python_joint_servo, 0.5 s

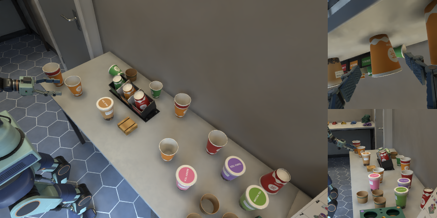R joints -98 64 -23 109 -58 53 -20, 358 321 86, 86 -36 -38, 38 92 0, 97. Torso joints 406. Base. Camera 175 -659 915, 49 40 -78, 69 -72 6
arm.servo_j([-1.719, 1.119, -0.408, 1.899, -1.013, 0.925, -0.350])
arm.gripper.move(0.097)
torso.move(0.406)
base.move(0.000, 0.000, 0.000)

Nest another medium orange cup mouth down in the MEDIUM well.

arm.servo_j([-1.635, 1.244, -0.509, 1.882, -1.132, 0.750, -0.262])
